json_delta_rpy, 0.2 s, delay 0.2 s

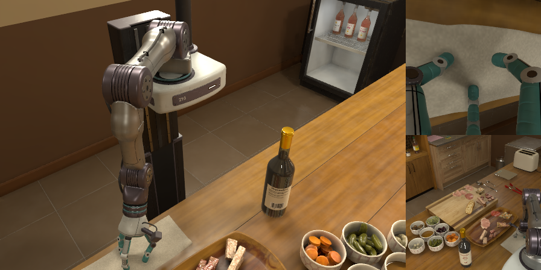R 330 -342 21, 29 -37 -88, -41 -88 23, 52, tips 0 -33 123, 27 16 123, -29 17 123. Camera 816 -501 779, -62 51 -60, 64 77 -1

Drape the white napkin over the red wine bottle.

{"arm": {"position": {"x": -0.3, "y": 1.7, "z": -1.1}, "grip": 0.32, "thumb": {"thumb_x": 0.0, "thumb_y": 2.3, "thumb_z": 0.5}, "index": {"index_x": -2.0, "index_y": -1.2, "index_z": 0.0}, "middle": {"middle_x": 3.4, "middle_y": -2.0, "middle_z": 0.7}}}
